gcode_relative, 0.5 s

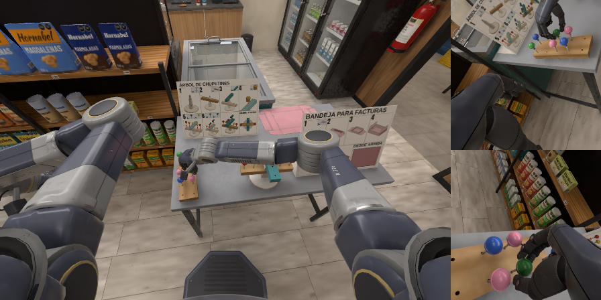R 479 153 896, 0 0 -100, 56 83 0, 22, tips 15 27 124, 24 64 125, 6 66 125, -10 40 65, -21 39 59. L 335 439 1021, -1 0 -100, -84 55 1, 96, tips 15 12 123, 21 -106 124, 4 -106 125, -13 -107 122, -28 -104 102. Base. Head 0 52. Camera 110 2 1518, 61 0 -79, 0 -100 0

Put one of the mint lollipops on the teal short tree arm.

T1 G91 G1 X4.1 Y-0.2 Z0.3 A0.0 B0.0 C0.0 S18.1
T1 M100 (thumb) 0.0 1.1 0.2
T1 M100 (ring) -0.5 0.5 -0.9
T1 M100 (little) 0.0 1.0 -1.0
